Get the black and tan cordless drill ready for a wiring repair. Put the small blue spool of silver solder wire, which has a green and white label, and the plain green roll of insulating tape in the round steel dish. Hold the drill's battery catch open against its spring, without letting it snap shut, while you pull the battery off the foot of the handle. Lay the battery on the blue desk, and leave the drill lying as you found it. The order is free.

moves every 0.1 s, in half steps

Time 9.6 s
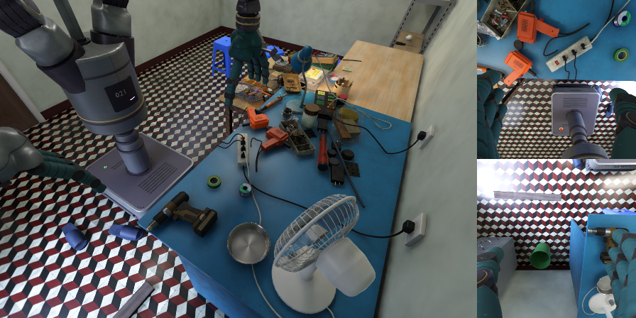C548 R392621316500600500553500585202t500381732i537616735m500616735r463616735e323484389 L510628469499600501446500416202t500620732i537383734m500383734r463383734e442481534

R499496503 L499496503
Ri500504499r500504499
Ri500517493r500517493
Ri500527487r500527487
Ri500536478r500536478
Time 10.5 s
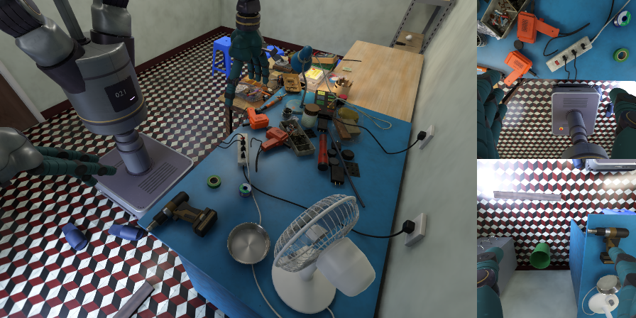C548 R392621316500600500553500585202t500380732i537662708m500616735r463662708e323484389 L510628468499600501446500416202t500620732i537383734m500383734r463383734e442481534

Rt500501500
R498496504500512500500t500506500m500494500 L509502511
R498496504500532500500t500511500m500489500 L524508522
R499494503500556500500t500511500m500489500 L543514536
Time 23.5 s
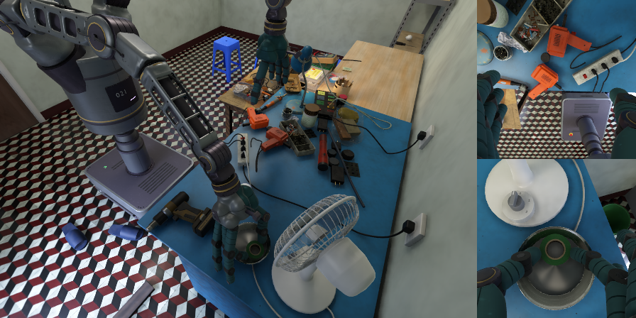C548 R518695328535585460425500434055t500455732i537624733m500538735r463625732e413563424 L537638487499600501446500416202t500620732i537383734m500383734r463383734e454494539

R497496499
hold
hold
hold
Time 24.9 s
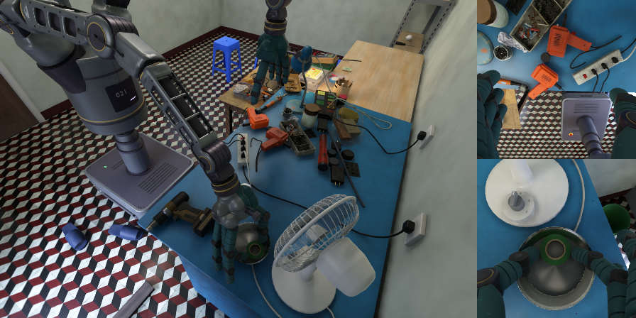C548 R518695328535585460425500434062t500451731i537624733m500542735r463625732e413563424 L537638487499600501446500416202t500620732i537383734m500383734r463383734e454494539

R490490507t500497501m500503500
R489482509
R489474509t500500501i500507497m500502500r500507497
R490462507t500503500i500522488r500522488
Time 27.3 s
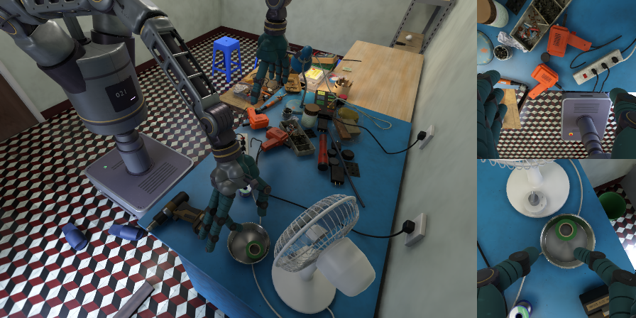C548 R515675347529587461417503445067t500451732i537664707m500546735r463661710e417537440 L537638488499600501446500416202t500620732i537383734m500383734r463383734e454494539

R490494605509528506500e528512592
R492502606507526507500e524522587
R492512606506526508500e524536580
R493516605506526508500e520544578
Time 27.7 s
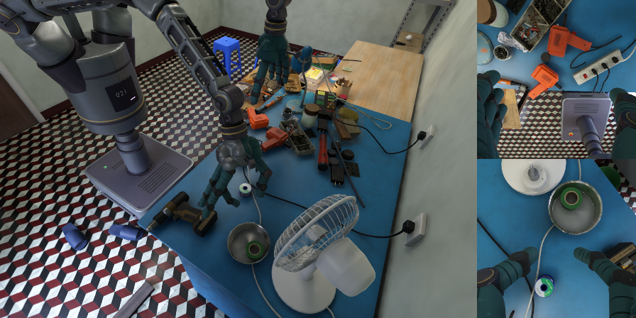C548 R514676368519590462408503462067t500451732i537664707m500546735r463661710e421537458 L537638488499600501446500416202t500620732i537383734m500383734r463383734e454494539

R494522603507526507500
R494522595504524507500 L496496498
R492520575503520505500
R493514555503514505500
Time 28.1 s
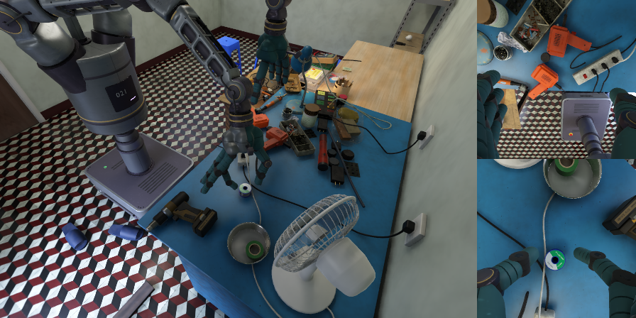C548 R513681387509592463402501479067t500451732i537664707m500546735r463661710e424543473 L537638487499600501446500416202t500620732i537383734m500383734r463383734e454494539

R494506528
hold
R496498501500500500500
hold
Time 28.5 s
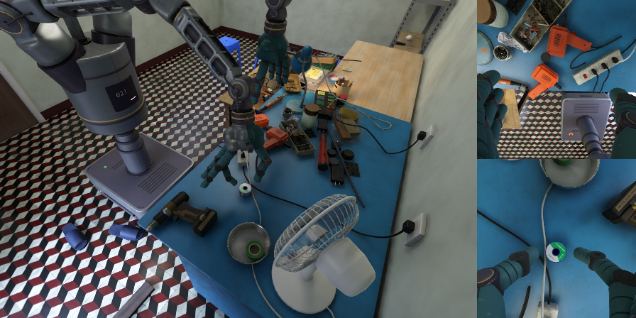C548 R513682390507593463402500482067t500451732i537664707m500546735r463661710e424545475 L537638487499600501446500416202t500620732i537383734m500383734r463383734e454494539

R497496499
R497498499500502500500
R497508499502516499500
R499522498502530499500
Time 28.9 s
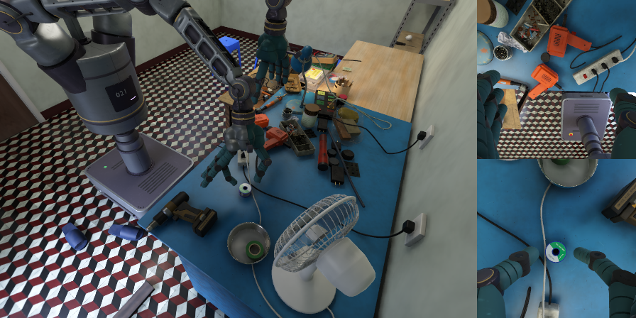C548 R513683391505593463401500486067t500451732i537664707m500546735r463661710e425546474 L537638487499600501446500416202t500620732i537383734m500383734r463383734e454494539

R501534497500538500500 L497496499
R502544499500536500500
R497548499499522498500
R496548498499510498500
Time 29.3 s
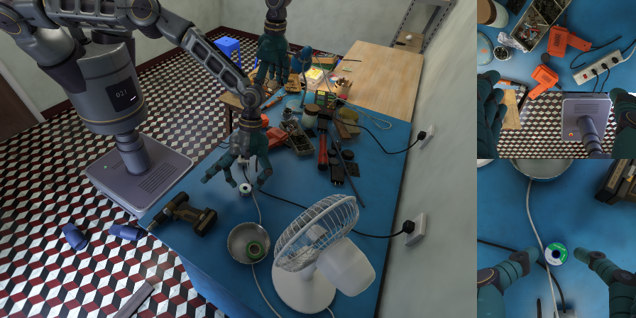C548 R513691390495593463401499510067t500451732i537664706m500546735r463661710e426563469 L537638487499600501446500416202t500620732i537383734m500383734r463383734e454494539

R497540499
R497530499
R497514499
hold
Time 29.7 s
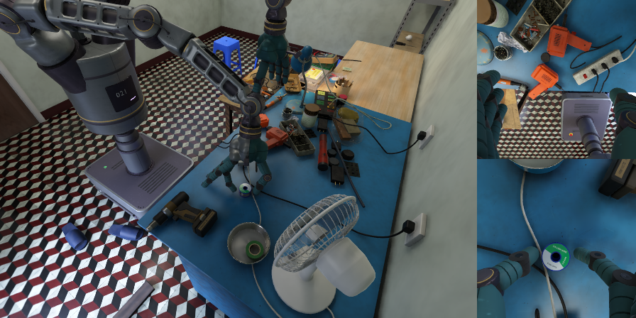C548 R513699390495593463401500512067t500451732i537664706m500546735r463661710e425570467 L537638488499600501446500416202t500620732i537383734m500383734r463383734e454494539

hold
hold
Rt500503500m500497500r500503497
Rt500505500m500495500
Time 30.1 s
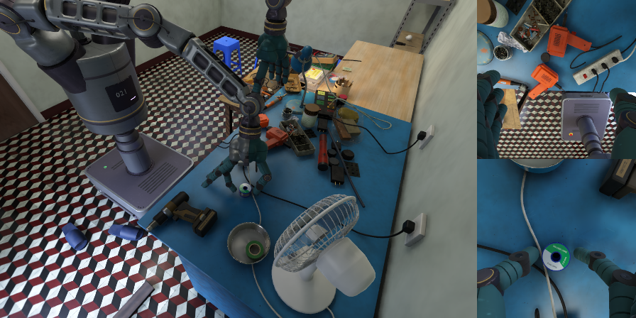C548 R513699390496593463401500511066t500451732i537664706m500546735r463661710e425569467 L537638487499600501446500416202t500620732i537383734m500383734r463383734e454494539

Rt500505500m500495500
Rt500505500m500495500
Rt500505500m500495500
Rt500505500m500495500
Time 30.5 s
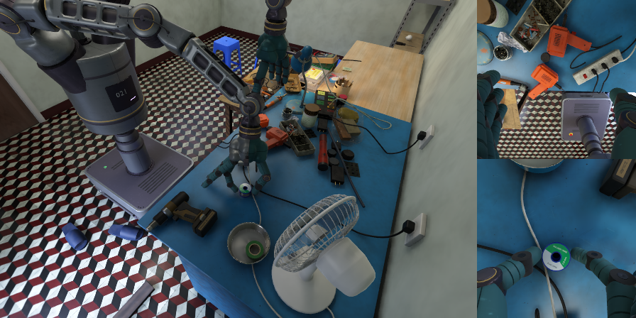C548 R513699390496593463401500511054t500457732i537664706m500539735r463660711e425569467 L537638487499600501446500416202t500620732i537383734m500383734r463383734e454494539

Rt500505500m500495500
Rt500500499m500495500
Rt500502499i500499501m500497499
Rt500505498i500494506m500492497r500501499
Rt500510498i500490508m500488496r500495504
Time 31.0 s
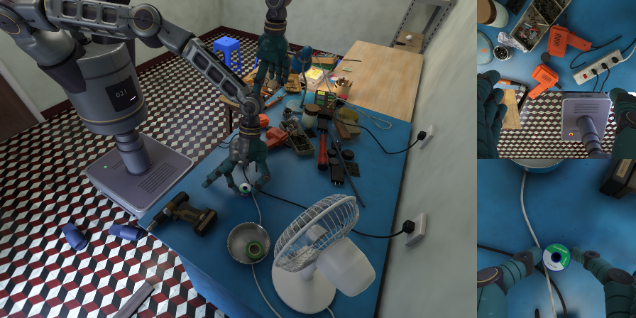C548 R513699390496593463401500511047t500459732i537663708m500535734r463659711e425569467 L537638487499600501446500416202t500620732i537383734m500383734r463383734e454494539

Ri500490508r500490508
Ri500487510m500489497r500490507
Rt500508498i500494505m500490497r500493505
Ri500497502r500497502
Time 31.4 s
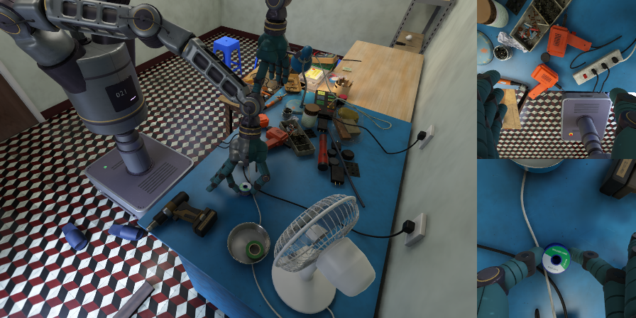C548 R513699390496593463401500511040t500463731i537643723m500532733r463642724e425569467 L537638487499600501446500416202t500620732i537383734m500383734r463383734e454494539

Rr500501499
Ri500499501
R494492499i500496502r500503498
R487480499
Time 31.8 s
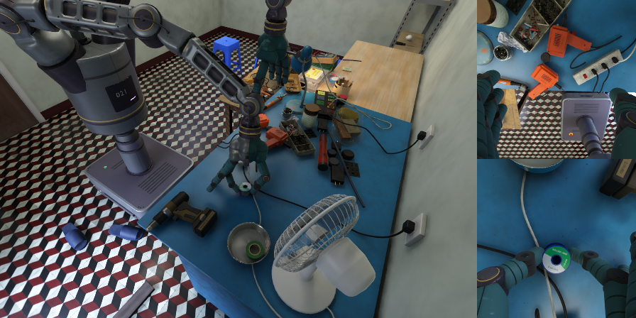C548 R513699390496593463401500511040t500464731i537643724m500532733r463637727e425569468 L537638487499600501446500416202t500620732i537383734m500383734r463383734e454494539

R482462498
R484440498i500495503
R491426497500498500500i500493503r500503498
R494420480501492502500
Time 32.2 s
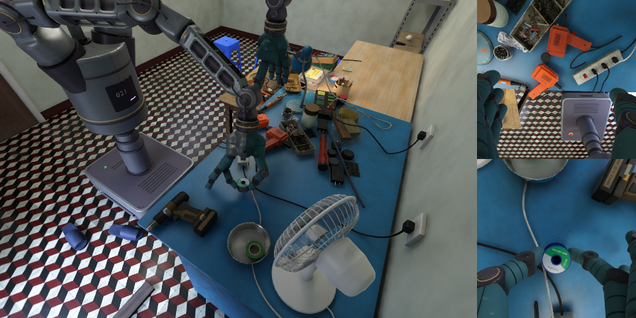C548 R511689390497593463401501510040t500464731i537635728m500532733r463639726e426557472 L537638488499600501446500416202t500620732i537383734m500383734r463383734e454494539

R495426460502484503500i500495502
R493446435504474502500i500493503
R496466421504468502500
R495480412504464502500
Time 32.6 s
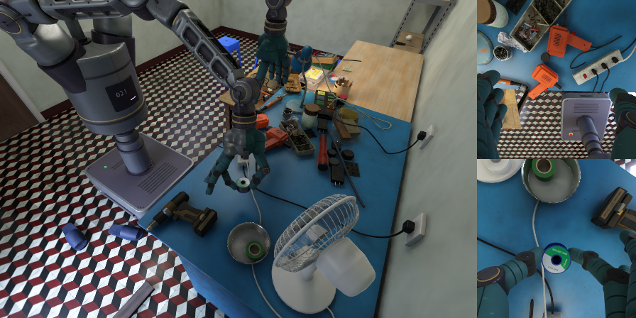C548 R510678379502593464400500493040t500464731i537627731m500532733r463639726e424546465 L537638487499600501446500416202t500620732i537383734m500383734r463383734e454494539

R498486415503464501500
R496490414503464498500
R497494416502464496500
R496500414499462496500
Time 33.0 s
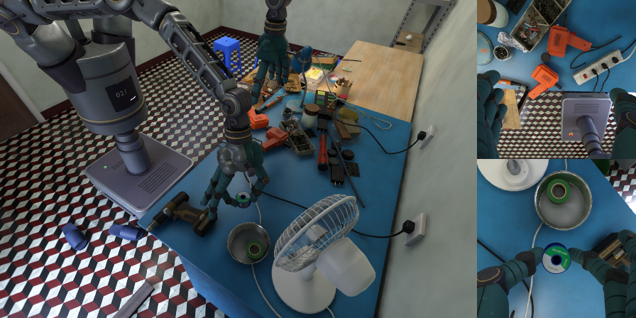C548 R511677363509594467405499470040t500464731i537625732m500532733r463639726e421543449 L537638487499600501446500416202t500620732i537383734m500383734r463383734e454494539

R497504416499462496500
R494508415499464496500
R495508417499466496500
R496508428497470495500
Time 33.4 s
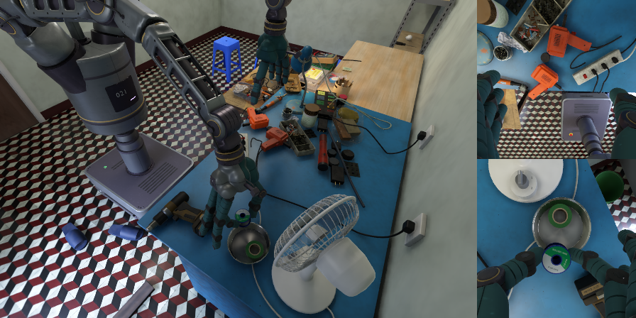C548 R510679344520594471418499443040t500464731i537625732m500532733r463639726e415545431 L537638487499600501446500416202t500620732i537383734m500383734r463383734e454494539

R497506445497476495500
R497500471499486496500
R498496489 L497496502
hold
